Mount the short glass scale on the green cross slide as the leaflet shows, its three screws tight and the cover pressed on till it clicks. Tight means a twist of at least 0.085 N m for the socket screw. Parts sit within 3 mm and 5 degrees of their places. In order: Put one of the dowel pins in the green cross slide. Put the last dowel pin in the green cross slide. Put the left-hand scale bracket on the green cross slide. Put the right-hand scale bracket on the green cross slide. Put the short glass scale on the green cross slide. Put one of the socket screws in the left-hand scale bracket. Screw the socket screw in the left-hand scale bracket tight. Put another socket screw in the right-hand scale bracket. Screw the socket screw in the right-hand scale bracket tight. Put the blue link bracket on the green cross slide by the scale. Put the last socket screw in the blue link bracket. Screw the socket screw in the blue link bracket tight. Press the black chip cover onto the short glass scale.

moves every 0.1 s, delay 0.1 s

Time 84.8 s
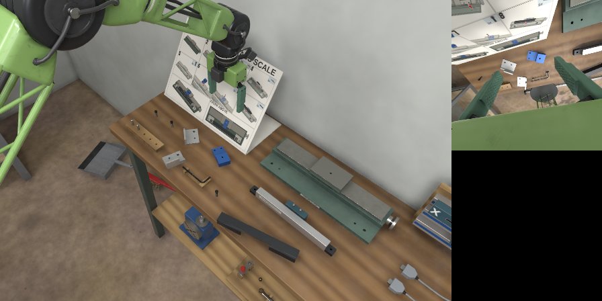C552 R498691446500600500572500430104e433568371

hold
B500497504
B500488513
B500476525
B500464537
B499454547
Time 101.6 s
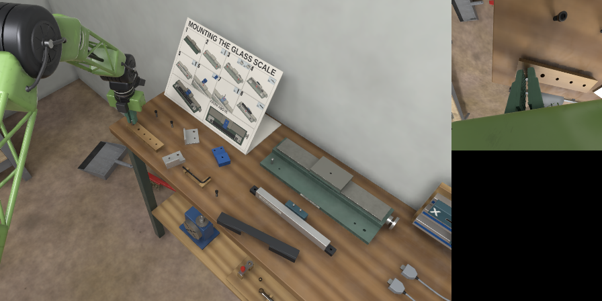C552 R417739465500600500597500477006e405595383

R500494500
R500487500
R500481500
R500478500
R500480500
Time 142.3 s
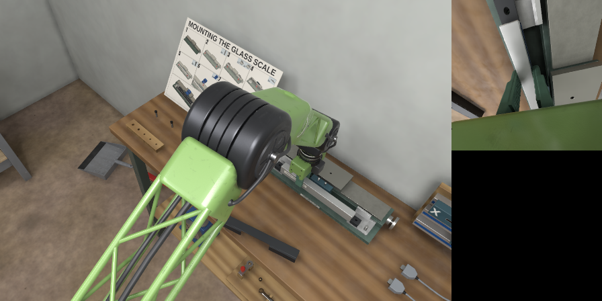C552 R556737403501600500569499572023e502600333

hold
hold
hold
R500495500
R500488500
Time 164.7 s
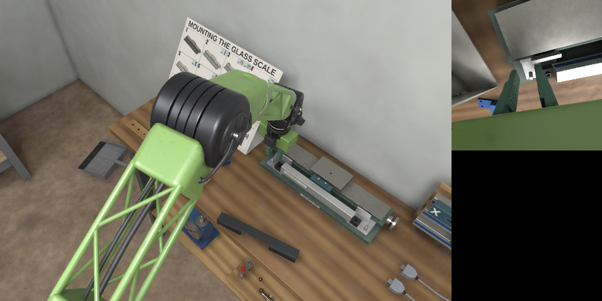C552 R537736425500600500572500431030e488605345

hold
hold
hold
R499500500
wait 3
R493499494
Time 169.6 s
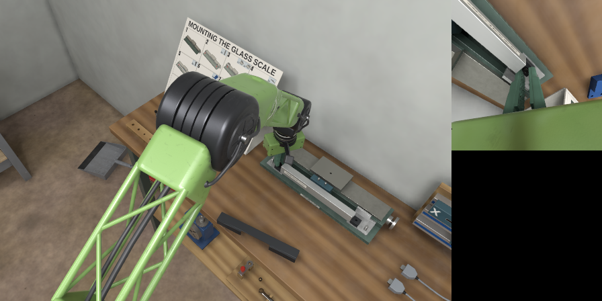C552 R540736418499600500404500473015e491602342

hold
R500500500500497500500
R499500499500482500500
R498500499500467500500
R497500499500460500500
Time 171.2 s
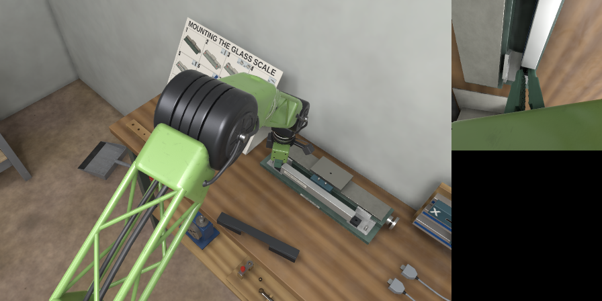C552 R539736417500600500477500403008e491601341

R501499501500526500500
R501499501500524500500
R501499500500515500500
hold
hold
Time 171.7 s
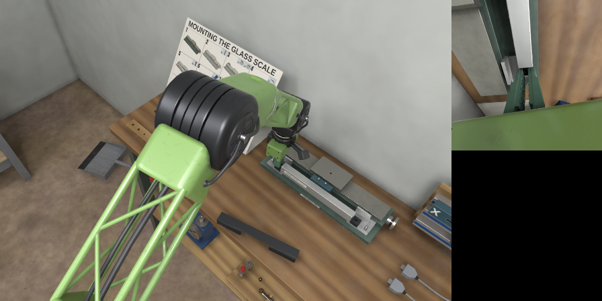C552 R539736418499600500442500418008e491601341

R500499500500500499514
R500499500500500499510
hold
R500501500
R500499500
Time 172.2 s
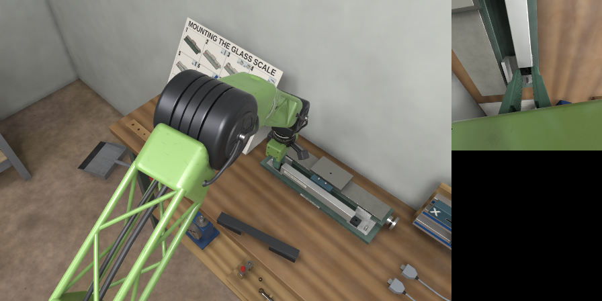C552 R539736418500600500442500419018e490601341

R500490500
R500482500500500500506
R499481500
R498487499499499501500
R496491494499498501500
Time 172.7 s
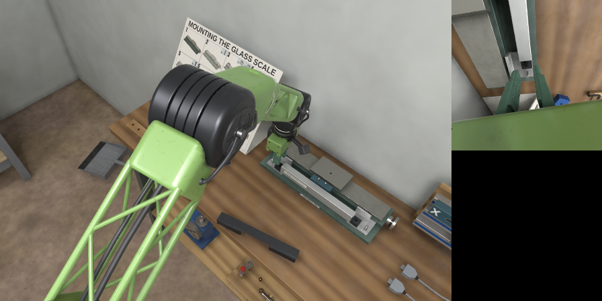C552 R539729417500600500442500419024e489597340

R493491491500498500500
R492493490500498500500
R494499492500498500500
R498502496
hold
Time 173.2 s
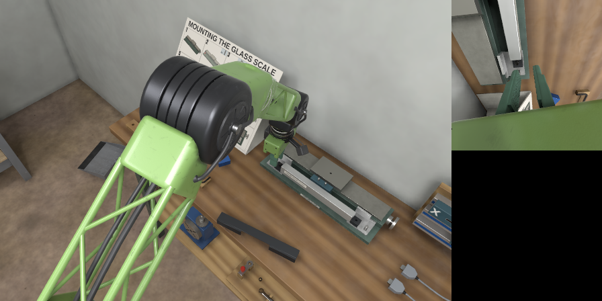C552 R536727413500600500445500416024e488592337

hold
hold
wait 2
B501503504
B503514516
B507529533
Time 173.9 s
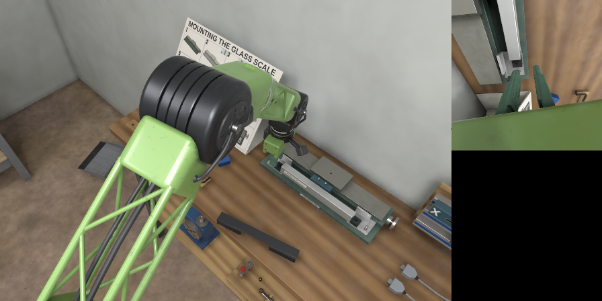C552 R535727414500600500445500416024e487592338

B511542549
B514549557
B516548557
B516542551
B514532540
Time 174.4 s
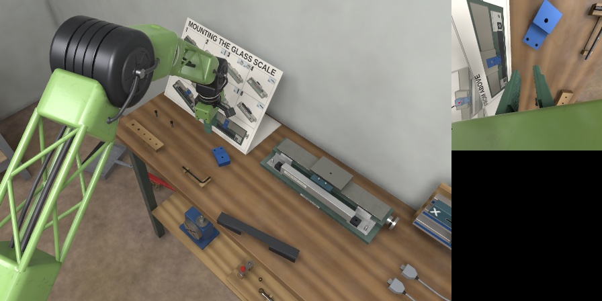C552 R478727450500600500461500408024e444592367

B509519525
hold
hold
hold
hold
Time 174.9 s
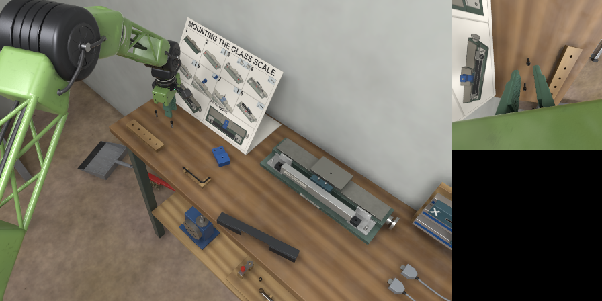C552 R452727464500600500468500405024e425592378

hold
hold
R500508499500496500500
R500516499500493500500
R501517499500494500500
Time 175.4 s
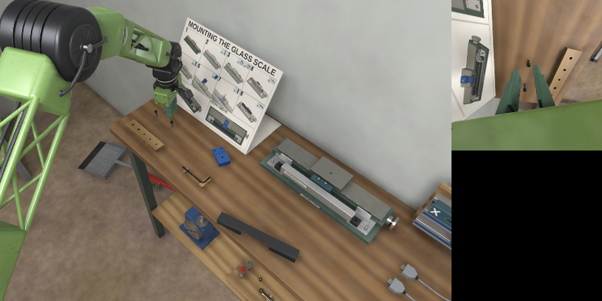C552 R452728464500600500471500404024e425592378

R500513500500497500500
R500507500
R500504500
hold
hold
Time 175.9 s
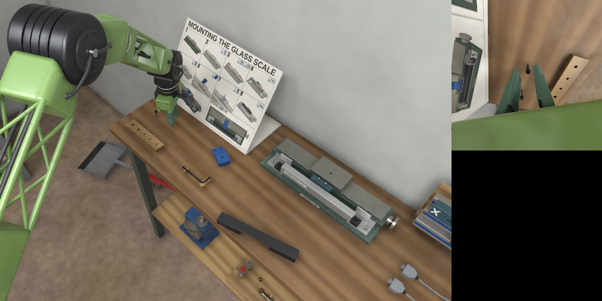C552 R452734464500600500476500403024e425596380

hold
R500505500
R499510499
R499512499
R499510499
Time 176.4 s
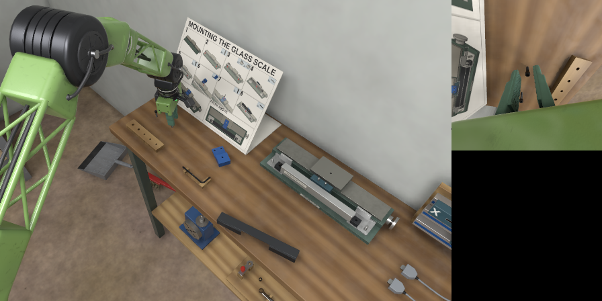C552 R452737463500600500476500403024e426597381

R500508499
R500506500
hold
hold
R500500500500500500475
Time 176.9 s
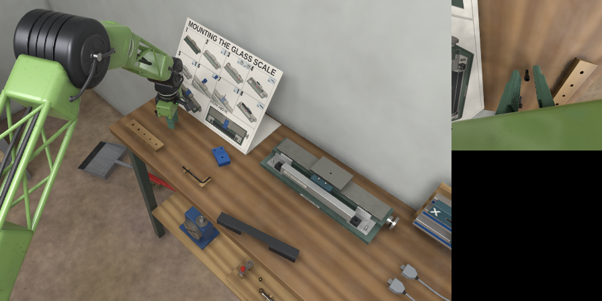C552 R452740463500600500476500403024e426599382

hold
hold
hold
hold
hold
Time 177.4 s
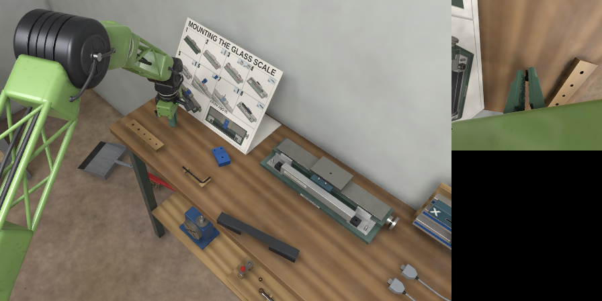C552 R452740463500600500476500403009e426599382

R500499500
R500493499
R500486499
R500479500
R500476500
R500478500
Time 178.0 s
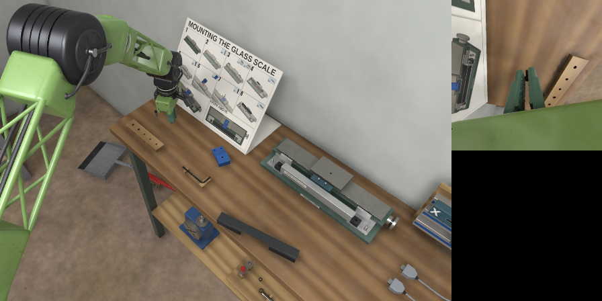C552 R452733463500600500476500403009e425596380

R501482500
R501492501
hold
hold
hold
R499492499500499500500
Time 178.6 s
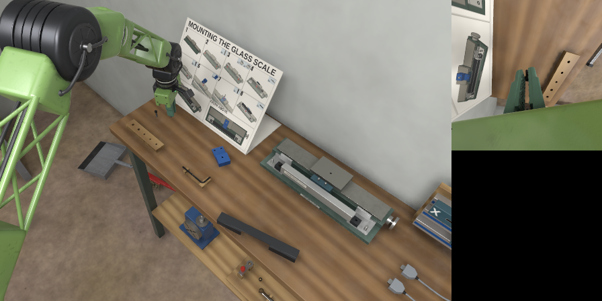C552 R452727463500600500476500403009e425591378

R499485498500498500500
R499486494500498500500
R499493490500498500500
R499499492
hold
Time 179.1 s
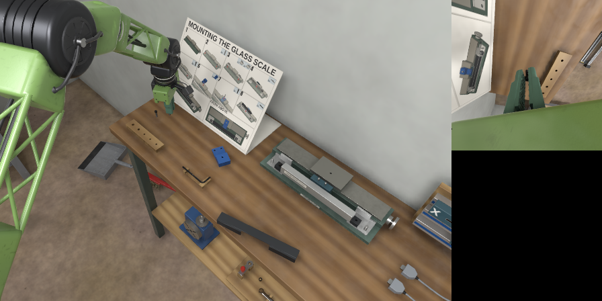C552 R452722461500600500479500402009e424587375

hold
hold
R500499500
B499497496
B495490486
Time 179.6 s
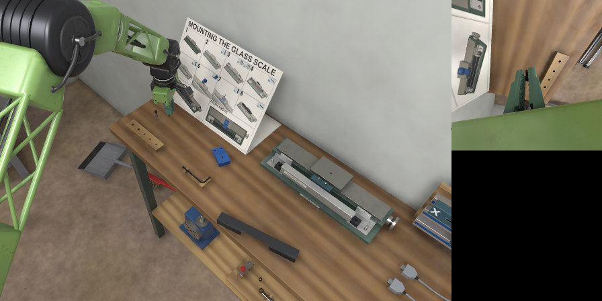C552 R451722460500600500479500402009e424586375

B489480471
B485471456
B482463444
B481456436
B482452431
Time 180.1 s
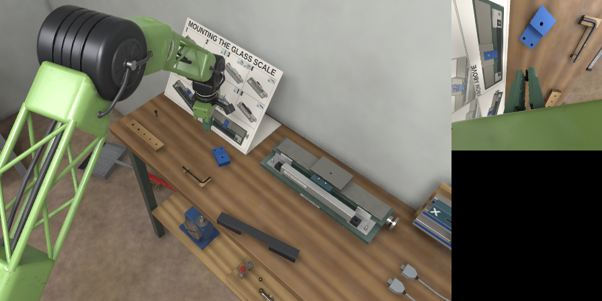C552 R491722439500600500467500406009e453586358

B484452430
B488454433
B492458439
B494465448
B497474461
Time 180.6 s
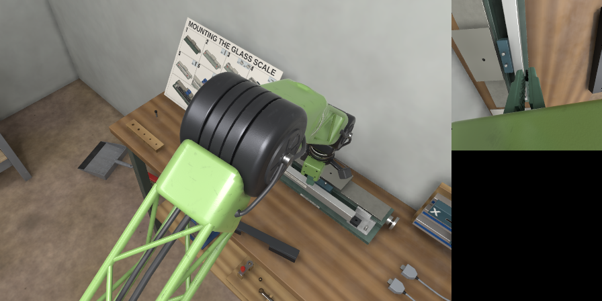C552 R570722382499600500443500418009e515586311

B499484475
hold
hold
hold
hold
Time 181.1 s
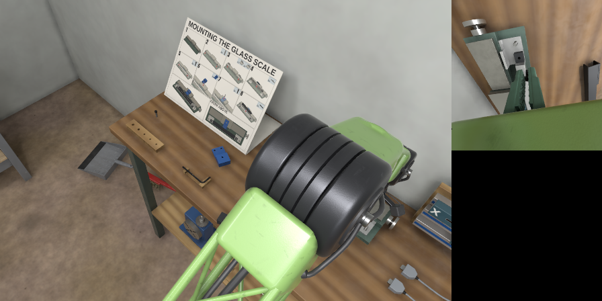C552 R585722367500600500438500422009e523586303

hold
hold
hold
R505502500500497500500
R511505499500495500500
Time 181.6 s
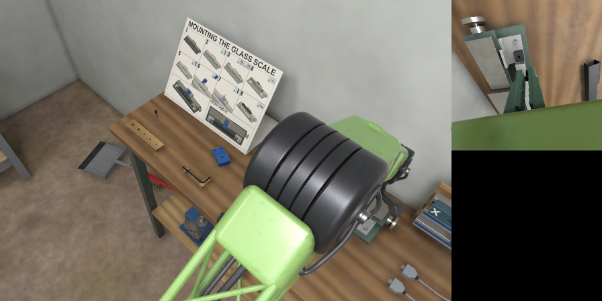C552 R585722367500600500438500422009e523586304

R517510500500493500500
R517512501500491500500
R511512501500494500500
R504509499
R500506499
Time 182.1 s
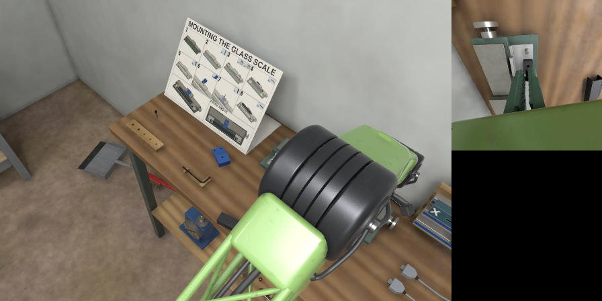C552 R593727368499600500448499415009e528593304

hold
R500501500
R500500500
R500501500
hold
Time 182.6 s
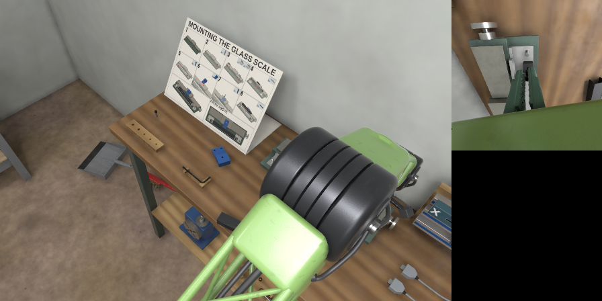C552 R593728367500600500448500415009e528594304

hold
hold
hold
R500500501
R499500501
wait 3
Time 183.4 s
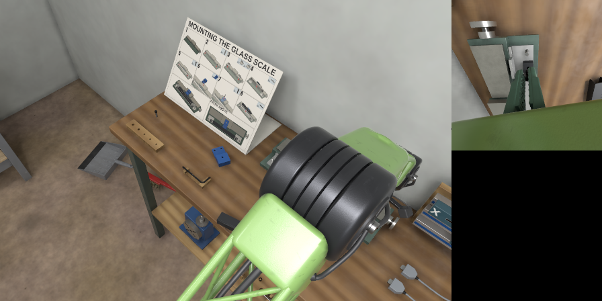C552 R592729368500600500448500415009e528594305

R499504500
R498507499
R498508500
R499507500
R499506500
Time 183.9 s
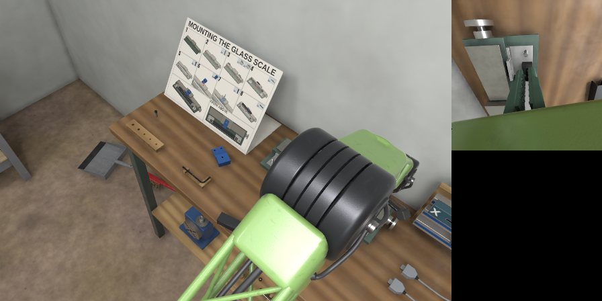C552 R592731368500600500448500415009e528595305

R499505499
hold
hold
R500500500
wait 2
R501503500
R502507500
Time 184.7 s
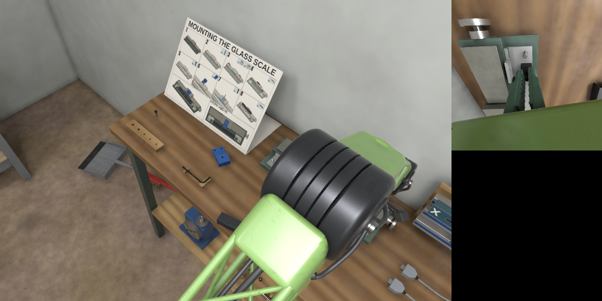C552 R591733367500600500448500415009e529596306

R501508500
R500507500
R500507500500501500500
R500507500500504500500
R498504499499514501500
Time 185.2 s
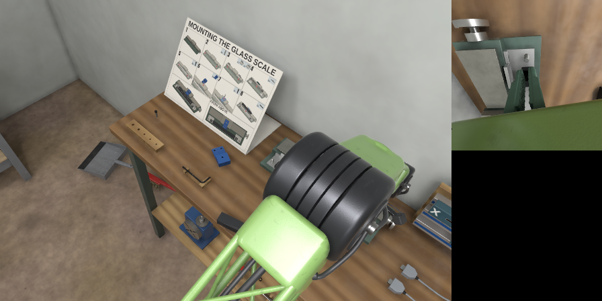C552 R592737368500600500446500416008e530598306

R498503498500523500500
R498503498500525500500
R498502498499523501500
R498500499499514501500
R498497499
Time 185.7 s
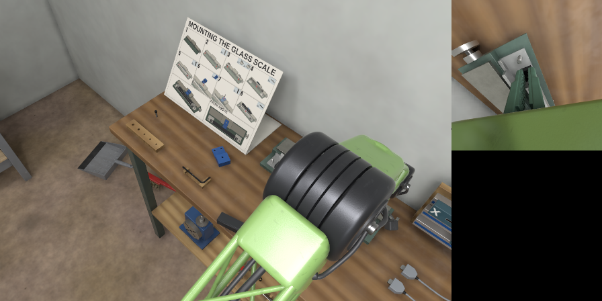C552 R592737367500600500419500442008e529598306

R498496499500501500500
hold
hold
R498496499500500501514
R498496499500500501510
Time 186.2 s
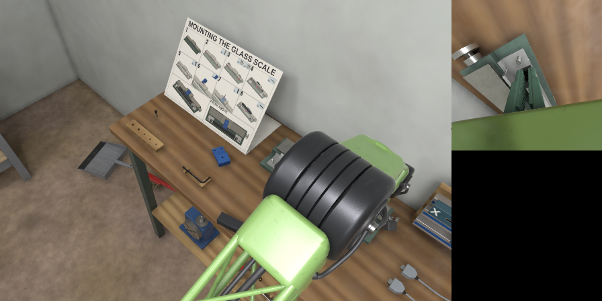C552 R591737367500600500417500444009e529598306

hold
hold
R501496500500499500511
R503488499500498500500
R504487498500489500500
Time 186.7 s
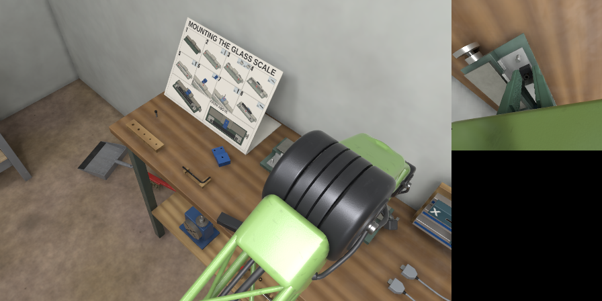C552 R591734367499600500418500443027e529597306

R504493498500474500500
R504498498500464500500
R505500499500461500500
R505500498500461500500
R505500498500461500500
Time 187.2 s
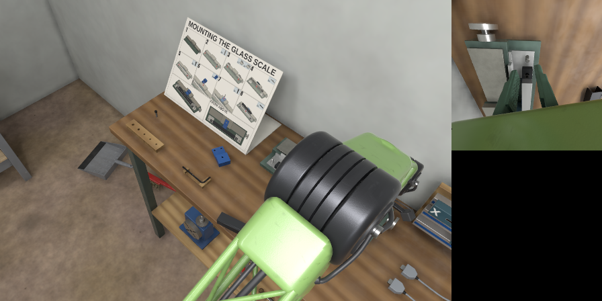C552 R594732366499600500461500408029e530595304

R505500498500461500500
R505500498500461500500
R506500498500461500500
R505500498500462500500
R505502498500463500500
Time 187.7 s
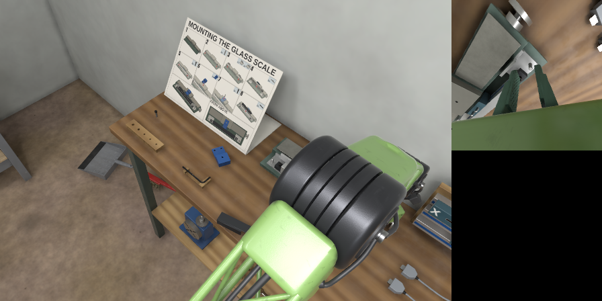C552 R597732365500600500534500406029e531596303

R504503498500464500500
R504507499500473500500
R502512499500487500500
R499512502
R495506506
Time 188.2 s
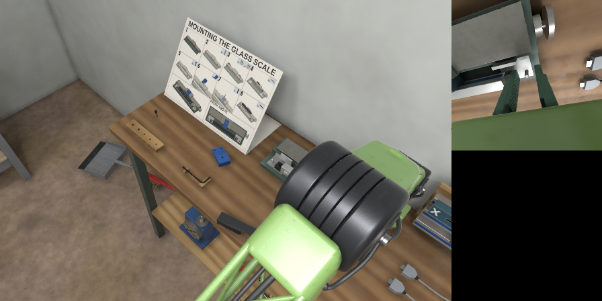C552 R599736365500600499573500431029e533599304

R492501505
R491500499
R488499495
R487499493
R491499493
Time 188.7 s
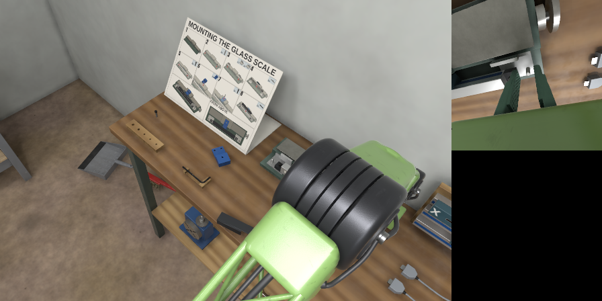C552 R596736363501600499572499431027e532597304

R498499492
R506500498
R512500507
R509501512
R499501512
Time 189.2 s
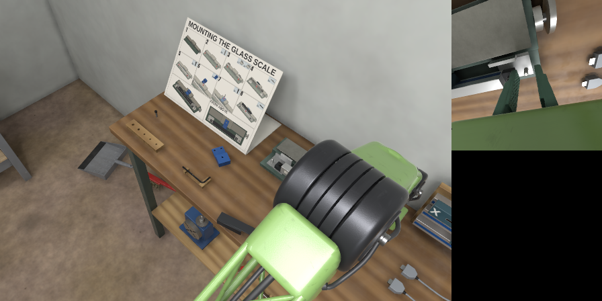C552 R598736364500600499573500431029e533598303

R493501506
R490501500
R488501495
R488500493
R492500492
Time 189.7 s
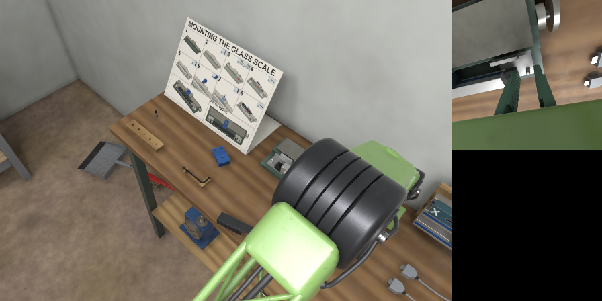C552 R596736364501600499572499431027e532598304

R498500492
R505500497
R512499507
R510500513
R500500512
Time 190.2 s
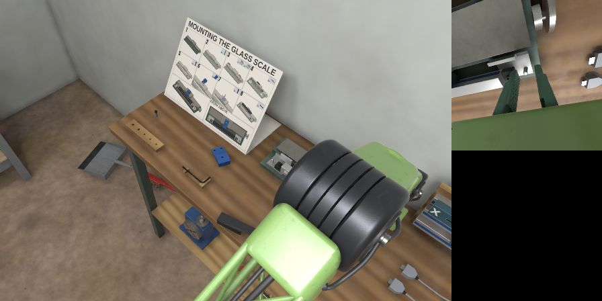C552 R598736364500600499573500431029e533598303

R493499506
R491499499
R488500494
R487500493
R492500494
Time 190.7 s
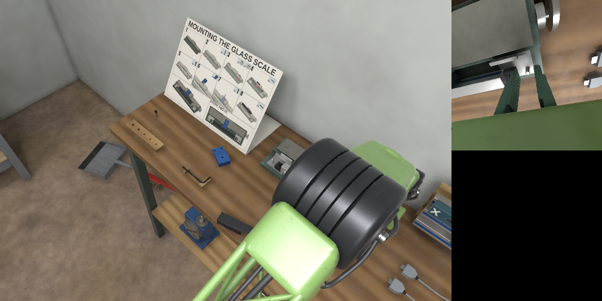C552 R596736363501600499572499431027e532598304

R498500493
R505500497
R512500506
R510501512
R500501512
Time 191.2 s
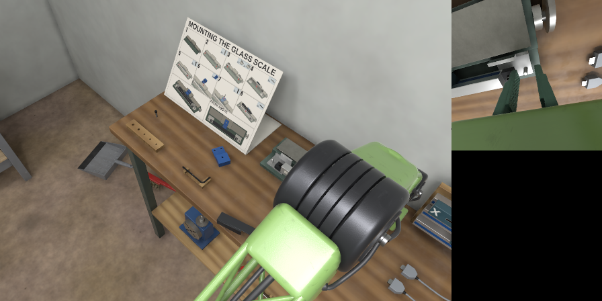C552 R598736364500600499573500431029e533598303

R493500507
R491500500
R489500496
R488500494
R491500493
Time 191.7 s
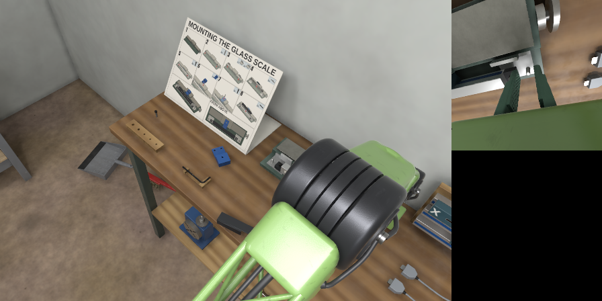C552 R596736364500600499572499431027e532598304

R497500492
R505500497
R512500507
R511500510
R505501506
